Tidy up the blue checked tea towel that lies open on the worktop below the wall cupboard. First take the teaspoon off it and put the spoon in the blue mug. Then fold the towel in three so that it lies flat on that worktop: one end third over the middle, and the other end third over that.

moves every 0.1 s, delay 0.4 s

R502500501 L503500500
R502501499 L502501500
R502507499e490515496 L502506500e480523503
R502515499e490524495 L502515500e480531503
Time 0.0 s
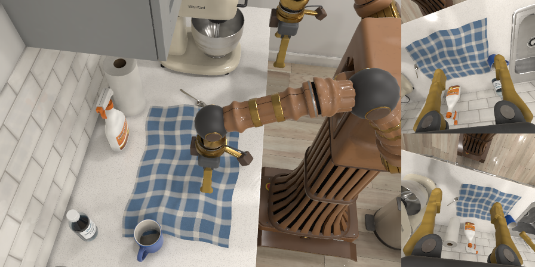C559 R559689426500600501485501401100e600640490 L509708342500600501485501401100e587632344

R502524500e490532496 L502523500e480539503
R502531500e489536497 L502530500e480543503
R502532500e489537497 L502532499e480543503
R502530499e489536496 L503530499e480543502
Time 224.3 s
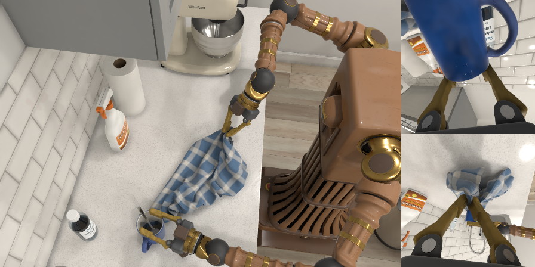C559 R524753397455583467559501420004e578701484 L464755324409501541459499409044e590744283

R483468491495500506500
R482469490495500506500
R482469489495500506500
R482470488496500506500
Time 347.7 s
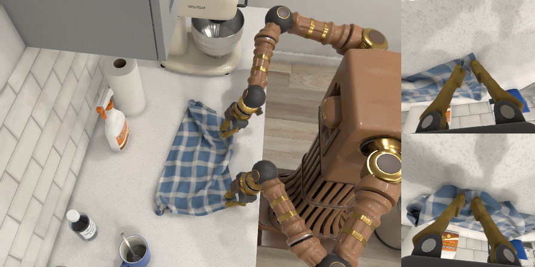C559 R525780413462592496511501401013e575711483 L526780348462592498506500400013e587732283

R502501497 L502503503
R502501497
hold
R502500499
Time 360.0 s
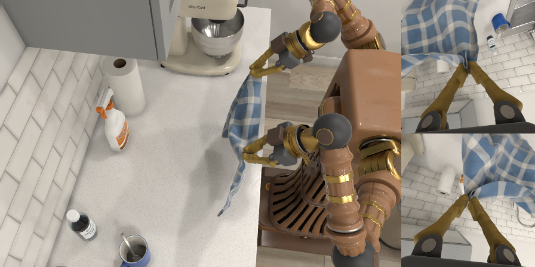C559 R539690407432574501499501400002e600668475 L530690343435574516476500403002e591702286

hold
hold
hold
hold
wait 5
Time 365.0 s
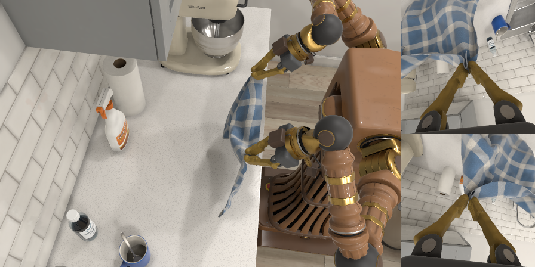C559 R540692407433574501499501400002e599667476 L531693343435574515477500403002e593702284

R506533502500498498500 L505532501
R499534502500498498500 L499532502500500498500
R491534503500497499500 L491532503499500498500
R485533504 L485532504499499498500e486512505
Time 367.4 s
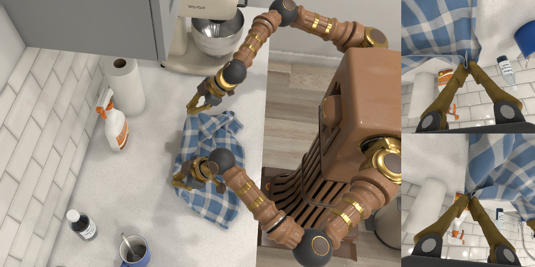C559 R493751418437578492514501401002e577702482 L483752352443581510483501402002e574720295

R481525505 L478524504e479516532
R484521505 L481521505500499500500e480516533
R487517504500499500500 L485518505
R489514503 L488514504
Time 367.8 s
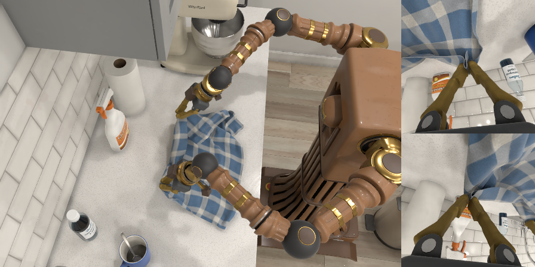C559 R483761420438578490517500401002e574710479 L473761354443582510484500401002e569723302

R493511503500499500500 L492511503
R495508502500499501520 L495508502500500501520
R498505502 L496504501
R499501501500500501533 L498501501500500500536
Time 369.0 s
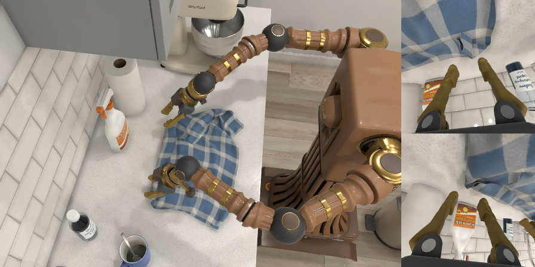C559 R472770422438578488520500402042e572720471 L463770356443582509485500401042e563727312

R506496501
hold
hold
hold
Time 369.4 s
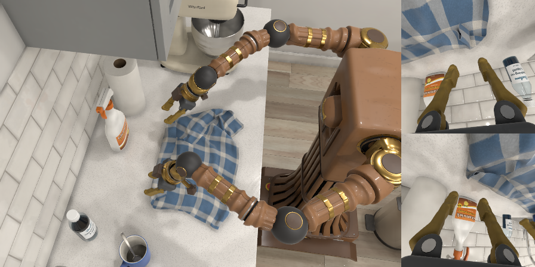C559 R474764422438578488520500402042e572716472 L464763356443582509485500401042e563724311

hold
hold
R504499501
hold
hold
L503499500
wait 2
R506498501 L505498502500501500503
R508498501500501500500 L507498505500502500497
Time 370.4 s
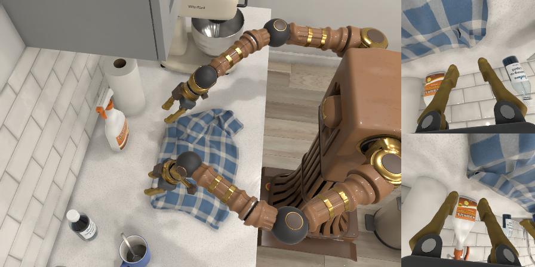C559 R474763422438578488520500402042e573716473 L464763356443582509485500401042e563723311

R510497502501501499500 L510497509500505500500
R513497502501502498503 L512497512500506499490e494507513
R515496502501502497503 L515496515500509499500
R517496503500503496496 L517497518499510499496
R519496504500504496500 L519496521499512499500
R520497504501504496493 L521497523499513499496
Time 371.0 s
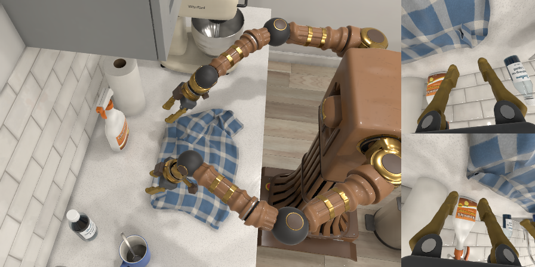C559 R474763423438578488519500402042e573715473 L465763357443582510482500402039e564723310

R521499504501504495500 L522497524500514498500
R522499503501504495500 L523497524500514498496
R523501503501504495500 L523497524500514498500e492506513
R523502503501504496500e499505500 L525497525499514498496
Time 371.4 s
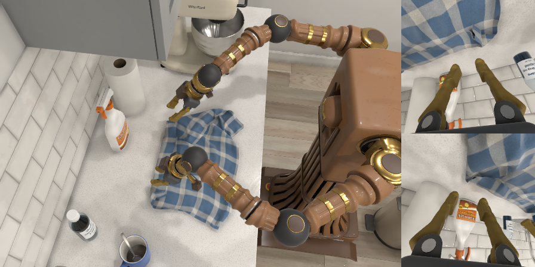C559 R479762423441580491516500401039e573713475 L470762363446582516472500404031e564724309

R523503502500503497500 L526498526499514498500
R523505501500503497500 L527500525499514498497
R522506501500503497500 L527500525500514499500
R520507501500503496503 L527501524499514499497
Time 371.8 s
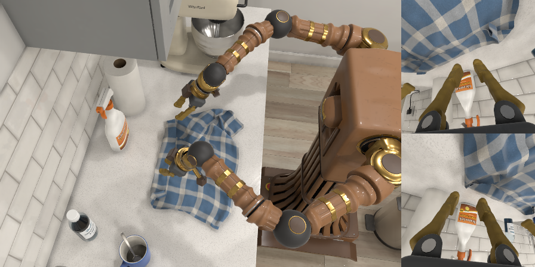C559 R485762424445583494511500401038e574710478 L476761371450583524457500410023e565723308

R519509501500503496503 L527503523499514499500
R517510502500503496496 L525505523499514499497
R515512501501503497500 L523508522499514499500
R512513501501503497500 L521511521500514499500e491512516
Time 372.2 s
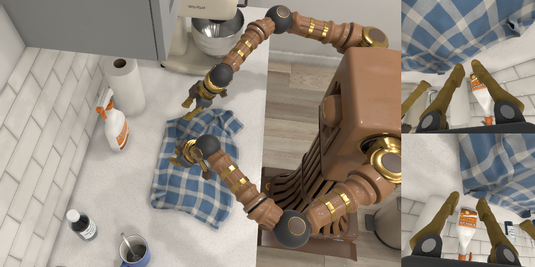C559 R491764425448585496508500400038e575709482 L484761379456585530443500418016e564724308

R508515500 L517515518499514499500e491514516
R505515500e496516491 L514518516499513499500e491516517
R503515499e495516491 L509521513499510499500
R501515499 L506523509500506499503
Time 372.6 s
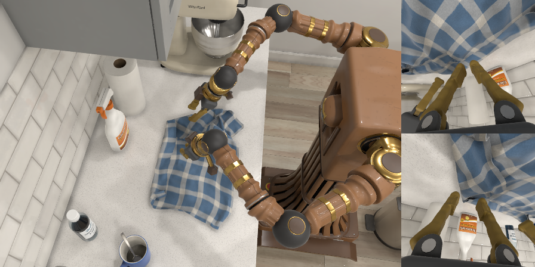C559 R496767425451587498504500400037e575709483 L492763387462585535431499428010e564724309

R500515500 L503523505500503499503
R499512501 L502522503500501500497
R500509501 L501517501
R501507501 L500514501
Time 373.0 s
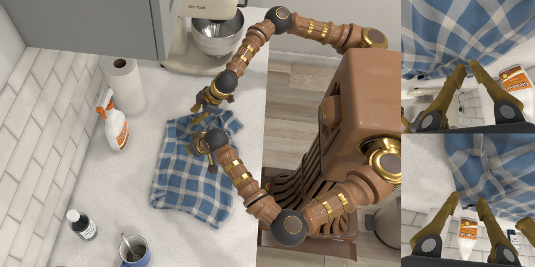C559 R498772425453588499503501400037e575711483 L496769392469586540421500438010e563727310

R502506500 L500510500
R502505500 L501509499e495512512
R502505500 L502507499
R502505500 L502507499
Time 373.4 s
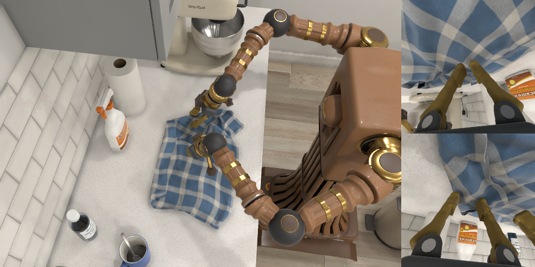C559 R497777425453588499503501400037e574714482 L496776394470587540420500441004e563730311

R503506500 L502506500
R503507500 L502508500
hold
hold
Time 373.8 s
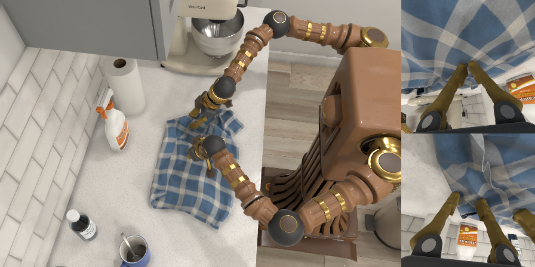C559 R497779426453588499503501400037e574715482 L496780394470586540420500440004e563732312

hold
R503508502 L502509500
R502508505
R502508507 L502510500
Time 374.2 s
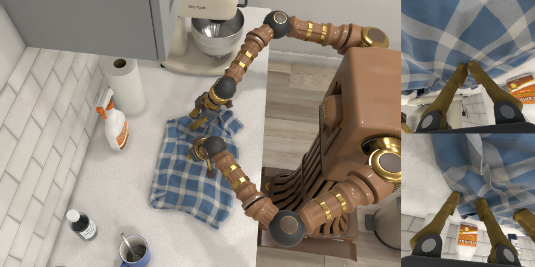C559 R497779426452588499503501400036e574715482 L496780394469586541420499440004e563733311

R502508509
R502508510 L502511500
R501508510
R501508510
R501508510
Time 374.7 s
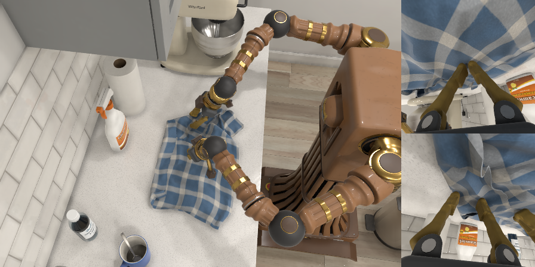C559 R497779426452588499503500400036e574715483 L496780394469586541420499440004e563733311

R501509511
R501508511
R501508511
R501508511
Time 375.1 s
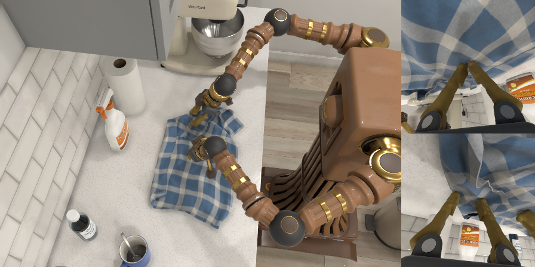C559 R497779429452588499503500400036e574715485 L496780394469586541420499440004e563733311

R501508511
R501509512
R501509512
R500509512
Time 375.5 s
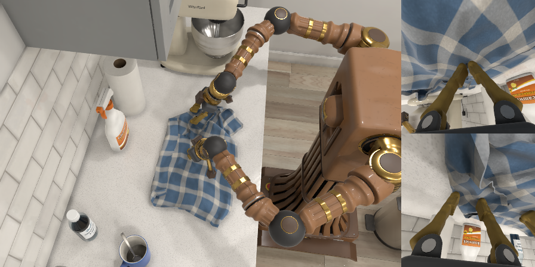C559 R497779431452588499503500400036e575715487 L496780394469586541420499440003e563733311

R500509512
R500508512
hold
hold
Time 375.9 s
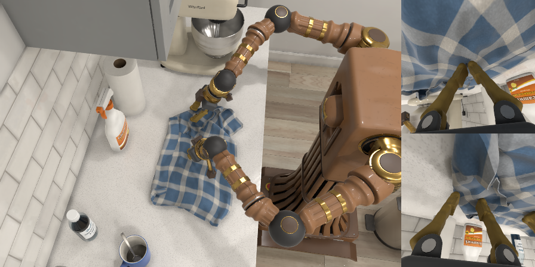C559 R497779433452588499503500400036e575715489 L496780394469586541420499441003e563733311

hold
hold
hold
hold
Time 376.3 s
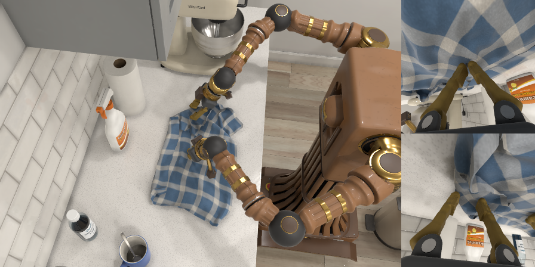C559 R497779436452588499503500400036e576715490 L496780394469586541420499441003e563733311

R501506504500501499500
R501503505499502499500
R501499505499503499500
R502494504498504498500
R501488502497506498500
R501482501495508498500
R501482500494510498500
R502483500493512498504
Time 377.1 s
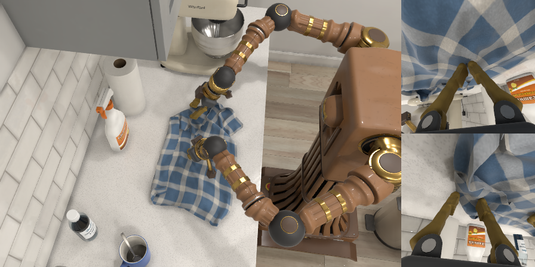C559 R497779437452588499501499400037e576715491 L496780394469586541420499441003e563733311

R502486500493514498500
R503486501492516497500
R502487501491518497497
R503487500490519496500
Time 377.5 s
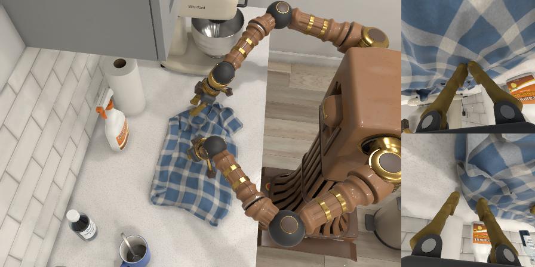C559 R497775437454589498493495400037e577713492 L496780394469586541420499440003e563733311

R503489501489521496500
R503490500489522496508
R503491500489523496500
R503491500489523496500
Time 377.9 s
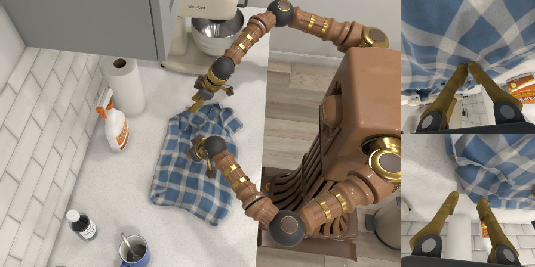C559 R498770437456590498476486404041e577711492 L496780394469586541420499440003e563733311

R504492500490523496500
R503493500490523496500
R503495499491522496500
R502497499491521496500
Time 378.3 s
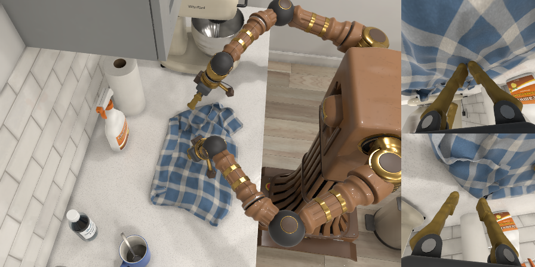C559 R498767438459591497453476415039e577710491 L496780394469586541420499440003e563733311

R503498499491521496500
R503499499492521496500
R502499499492521496500
R502499498492520497500
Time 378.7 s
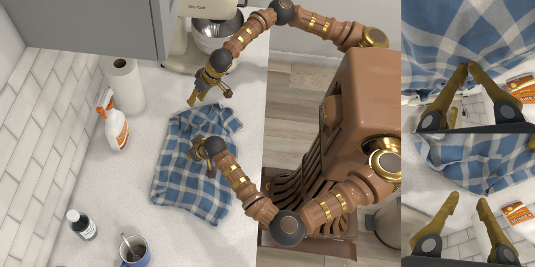C559 R499764437463593497431470434039e577709491 L496780394469586541420499440003e563733311

R502499498493520497500
R502499498493520496500
R501499497493520496500
R501499497493520496500
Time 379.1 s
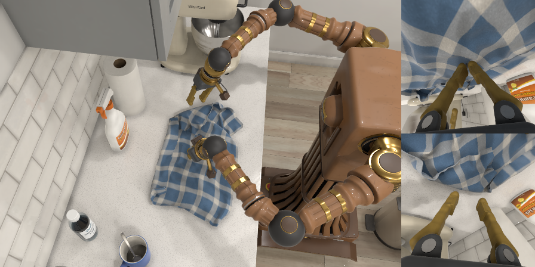C559 R500764437466594496416468455039e577709490 L496780394469586541420499440003e563733311

R502500496493520497500e493513483
R501499497494520497500
R502500497494520497500
R502499496494520497500
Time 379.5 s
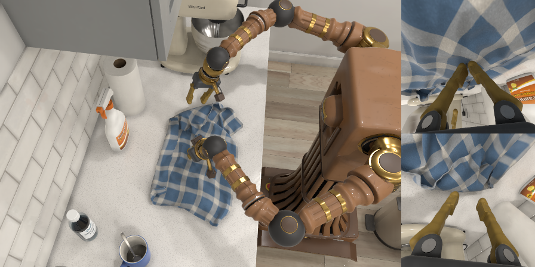C559 R500763436469595496407469479039e576709488 L496780394469586541420499440003e563733311

R502500496494520497500
R501500496494520497500
R502500496494521497500
R502500496494521497500
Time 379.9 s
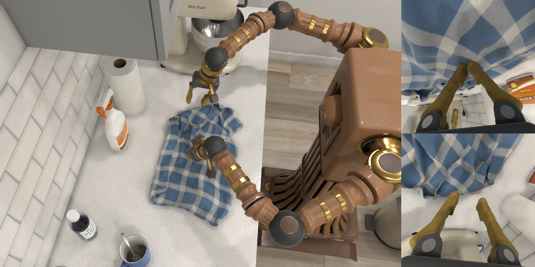C559 R500763435471596495404472503039e576709487 L496780394469586541420499440003e563733311

R502500496494521498500
R502501495494521498500
R502501494495521498500
R501502494495521498500
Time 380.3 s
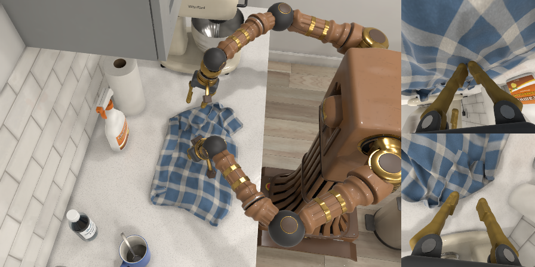C559 R500763433474596495407476527039e575709485 L496780394469586541420499440003e563733311

R501503493495521498500
R501504494494521498500
R501505493494521498500
R501505492495521498500
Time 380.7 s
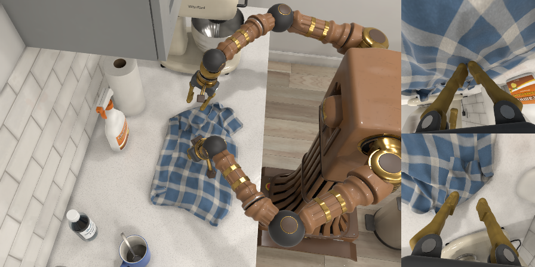C559 R500763432475597495416481550039e575709483 L496780394469586541420499440003e563733311

R501505492495521498500
R501506492495521498500
R501507492495521498500
R501507491495521498500
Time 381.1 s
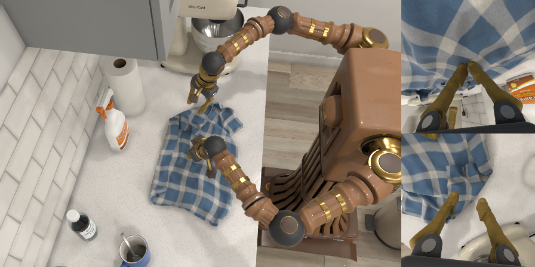C559 R500764429476597495430486570039e575710481 L496780394469586541420499440003e563733311

R501508491495521498500
R502508490495521498500
R502508490495521499500
R501507490495520499500
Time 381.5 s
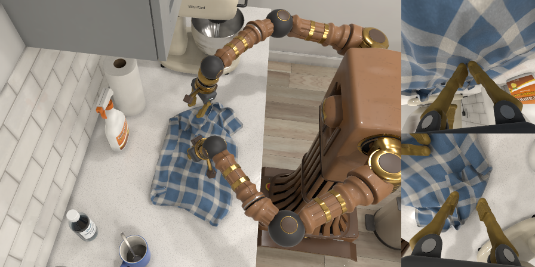C559 R500766427477597495449492585039e574711478 L496780394469586541420499440003e563733311

R501506492496518499500
R501506493497515499500
R502505494497512499500
R502504495498508500500
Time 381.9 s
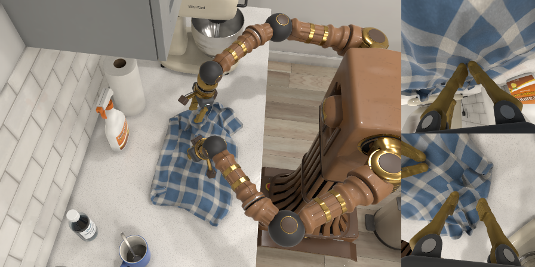C559 R499768423478597495471499596039e573712474 L496780394469586541420499440003e563733311

R502502497499505500500
hold
R502501500
hold
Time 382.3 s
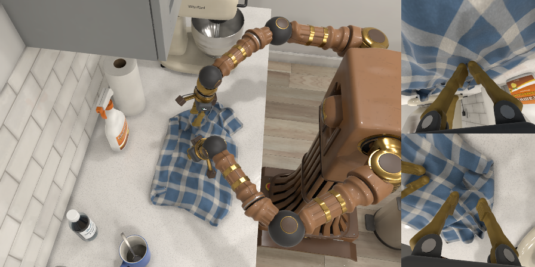C559 R499770421478597495489503599039e573713472 L496780394469586541420499440003e563733311

hold
hold
hold
R501501500
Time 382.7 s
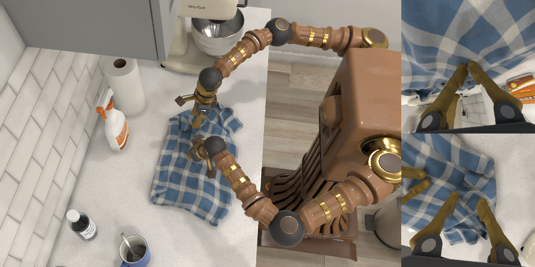C559 R499771420478597495493504600039e573713471 L496780394469586541420499440003e563733311

hold
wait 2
R502504500
R501508499
R500513499
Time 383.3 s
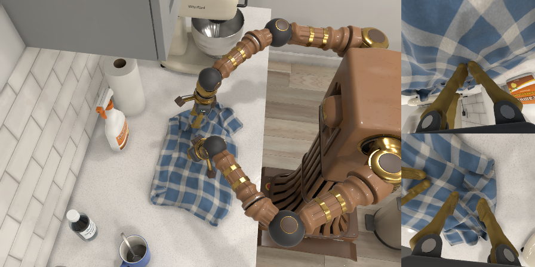C559 R498771420478597495493504600039e573714470 L496780394469586541420499440003e563733311

R499516499
R500518499
R501518499
R501516499
R502513500500500500495
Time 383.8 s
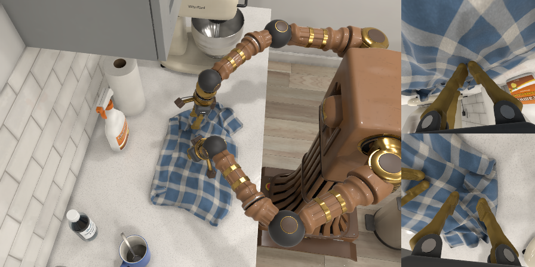C559 R498773419478597495493504600039e572715470 L496780394469586541420499440003e563733311

hold
R503505502500500500490
R503505502
R503504502499500500497
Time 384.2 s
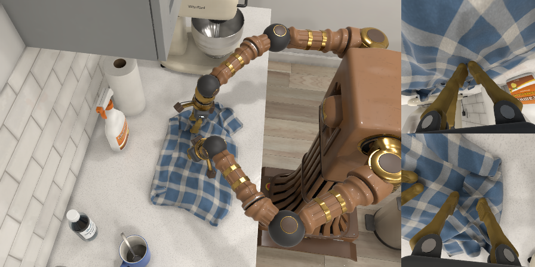C559 R497779419478597495493504600039e572718469 L496780394469586541420499440003e563733311

R503504503
R503503503499500500496
R503503504
R502503504500500499496
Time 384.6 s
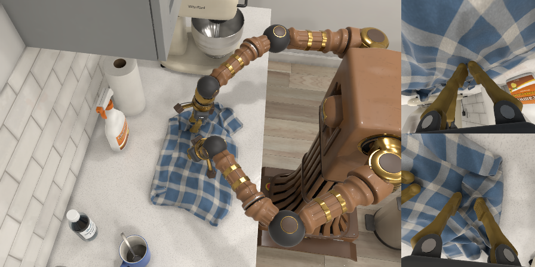C559 R497780419478597495493503600028e572719469 L496780394469586541420499440003e563733311

R502503504
R502503504500500499496
R502503504
R502503504499500500497
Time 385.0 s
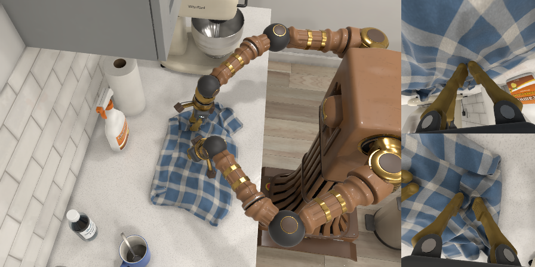C559 R497780420477597495493504600021e572718470 L496780394469586541420499440003e563733311

R502503504
R502502504500500500497
R502502505
R503501504500500500500
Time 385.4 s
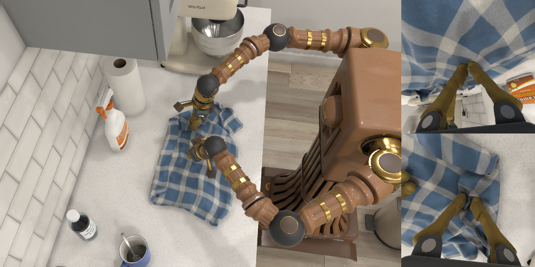C559 R497780421478597495493504600012e572719470 L496780394469586541420499440003e563733311

R503501505
hold
R502501503
hold
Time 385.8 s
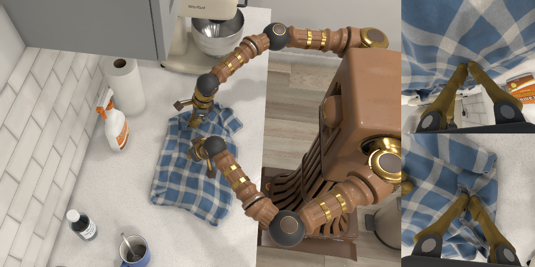C559 R497781422478597495493504600003e572719471 L496780394469586541420499440003e563733311

hold
hold
R503498501
R503494502
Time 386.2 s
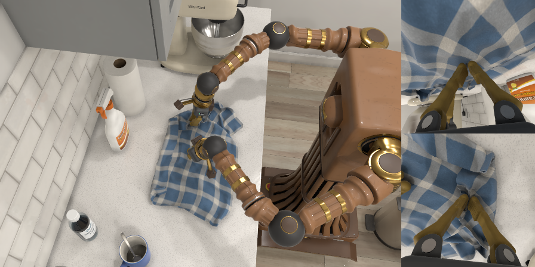C559 R497780423478597494493504600003e572719473 L496780394469586541420499440003e563733311

R502489503
R502485504
R502482505
R502481506
R502486504
hold
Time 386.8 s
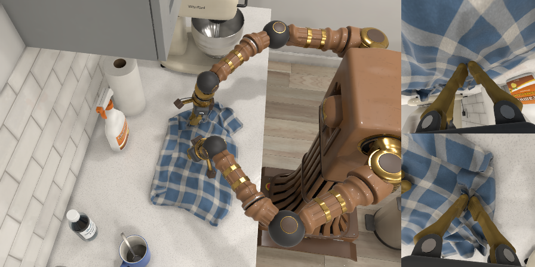C559 R497779424478597495493504600003e572718473 L496780394469586541420499440003e563733311

R502498501
hold
hold
hold
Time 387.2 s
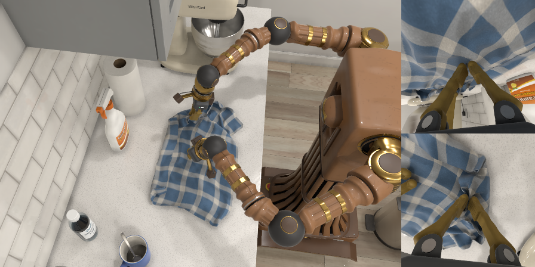C559 R497773425478597494493504600003e573715474 L496780394469586541420499440003e563733311

R502497502500499500500
R502495503501497501500
R501491505502494501500
R501488506502491502500 L502511499
R501485507502489502500
R501484508503487503500
